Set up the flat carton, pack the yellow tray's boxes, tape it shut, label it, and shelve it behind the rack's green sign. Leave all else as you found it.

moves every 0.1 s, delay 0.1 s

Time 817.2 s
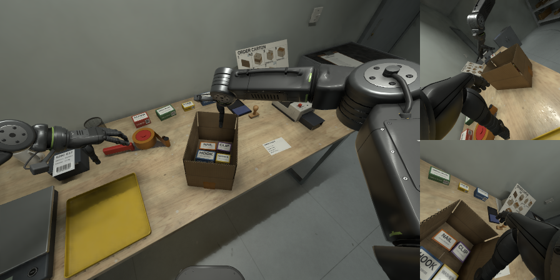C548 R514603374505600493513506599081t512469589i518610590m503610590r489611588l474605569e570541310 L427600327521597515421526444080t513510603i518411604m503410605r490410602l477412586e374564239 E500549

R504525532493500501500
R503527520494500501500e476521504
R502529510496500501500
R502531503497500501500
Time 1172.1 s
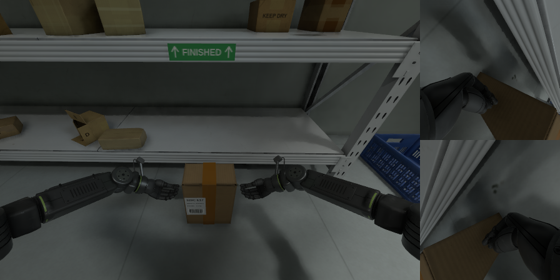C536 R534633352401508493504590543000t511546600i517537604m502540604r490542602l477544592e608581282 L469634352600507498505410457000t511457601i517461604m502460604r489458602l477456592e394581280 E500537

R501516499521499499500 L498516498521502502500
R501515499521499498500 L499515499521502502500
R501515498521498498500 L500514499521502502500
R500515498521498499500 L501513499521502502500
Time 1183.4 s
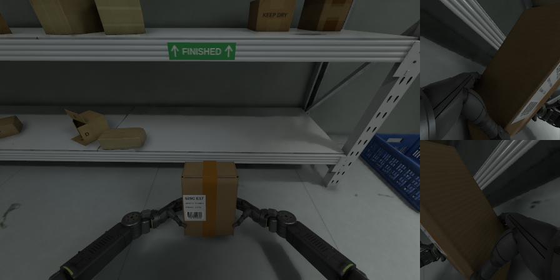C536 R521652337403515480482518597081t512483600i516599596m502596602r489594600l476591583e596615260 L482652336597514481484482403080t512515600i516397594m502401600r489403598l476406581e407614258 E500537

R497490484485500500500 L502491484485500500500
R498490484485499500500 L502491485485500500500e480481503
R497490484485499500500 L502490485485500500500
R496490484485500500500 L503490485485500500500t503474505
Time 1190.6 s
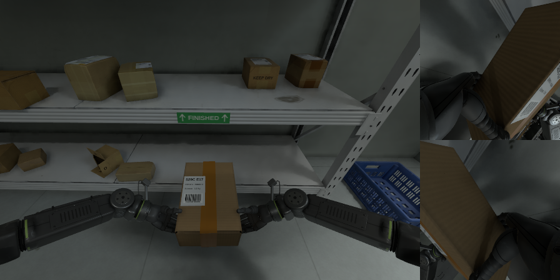C536 R521630320403487479484597518081t512483600i517600596m503596603r489594600l476589585e614583272 L482629320597487480484403482080t512515600i517397593m503401600r489403598l476406581e389581272 E500537

R497469499r501492502e498474502 L504470500e501473502
R496470499e498474502 L503471499e502474502
R496470499e498474502 L503470499e501473501
R496470499t500525505r501491503l500500499e498474502 L503469499e501473501
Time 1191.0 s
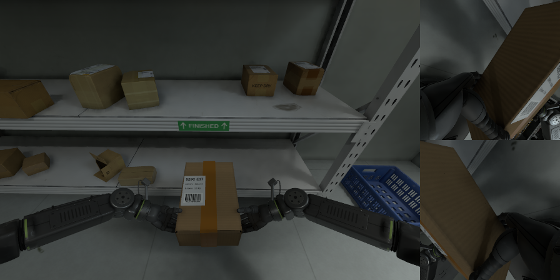C536 R521630320403487479484597518081t512483600i517600596m503596603r489594600l476589585e614583272 L482629320597487480484403482080t512515600i517397593m503401600r489403598l476406581e389581272 E500537

R496470499e498474502 L504470499e501473502
R496471499e498474502 L504471500e502474502
R496470499e498473502 L504470499e501473502
R496470499r501492502e498473502 L503470499e501473502
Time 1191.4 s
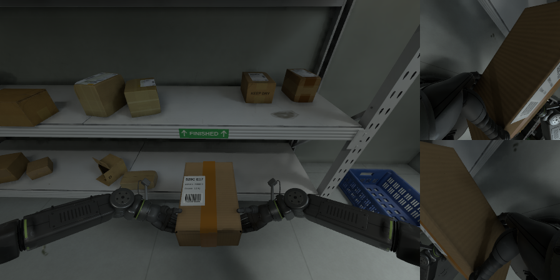C536 R521630320403487479484597518081t512483600i517600596m503596603r489594600l476589585e614583272 L482629320597487480484403482080t512515600i517397593m503401600r489403598l476406581e389581272 E500537

R496470499e498474502 L503470499e501473501
R496470499e498474502 L503471499e502474502
R496469499t499524505i500496502r501491503e498473502 L504469499t501479505i500504503m500516504r501508503e501473502
R496469499e498473502 L504469499e501473502
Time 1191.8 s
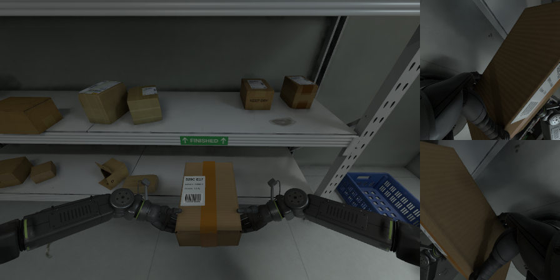C536 R521630320403487479484597518081t512483600i517600596m503596603r489594600l476589585e614583272 L482629320597487480484403482080t512515600i517397593m503401600r489403598l476406581e389581272 E500537

R496470499e498473502 L504469499e501473502
R496470499e498474502 L503471499r501510503e502474502
R496469499r500493502l499500500e498474502 L503470499e501473502
R496469499e498474502 L504470499e501474502
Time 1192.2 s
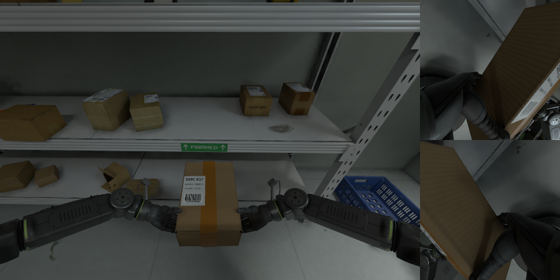C536 R521630320403487479484597518081t512483600i517600596m503596603r489594601l476589585e614583272 L482629320597487481484403482080t512515600i517396593m503401600r489403598l476406581e389581271 E500537

R496470499e498474502 L504470499e501474502
R496471499e498475502 L504471499e502475502
R496472499i501497502r501492502e498475502 L503472499e502475502
R496471499e498475502 L503471499e502475502
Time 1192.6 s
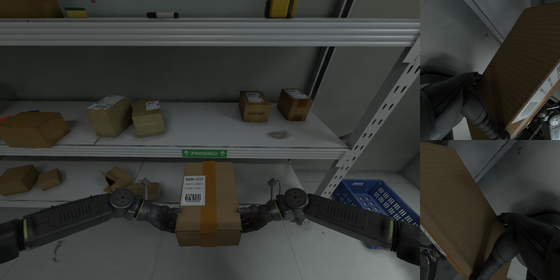C536 R521630320403487479484597518081t512483600i517600596m503596603r489594600l475589585e614583272 L482629320597487481484403482080t513515600i517396594m503401600r489403598l476406581e389581271 E500537

R496472498e498475502 L504472499e502475502
R496471498r501491503e498474502 L504471499e502475502
R497471498e498474502 L504471499e502474502
R496469499e498473502 L503469499t500478505i500506503r501510504e501473502
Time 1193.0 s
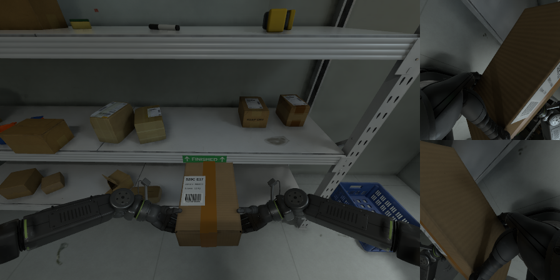C536 R521630320403487479484597518081t512483600i517601596m503596603r489594600l475589585e614583272 L482629320597487481484403482080t513515600i517396594m502401600r489403598l476406581e389581271 E500537

R496469499e498474502 L503469499e501473502
R496470499r501493502e498475502 L503471499e502474502
R496470499e498474502 L504470499i501505503m501516503r501508503e502474502
R496470499e498474502 L504470499e502474502
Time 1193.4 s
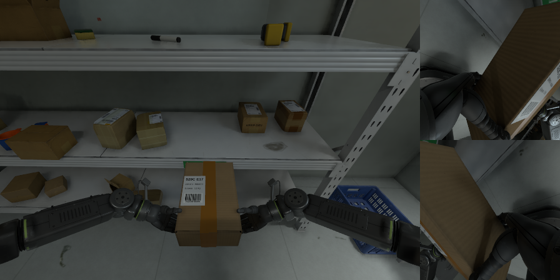C536 R521630320403488479484597518081t512483600i517601596m503596603r489594601l475589585e614583272 L482629320597487480484403482080t512515600i517397594m502401601r489403599l476406581e389581271 E500537

R496470499e498474502 L504469499e501474501
R496470499e498474502 L504470498e501474501
R496471498e498474502 L503471498e502474502
R496472498e497475502 L503473499e502475502
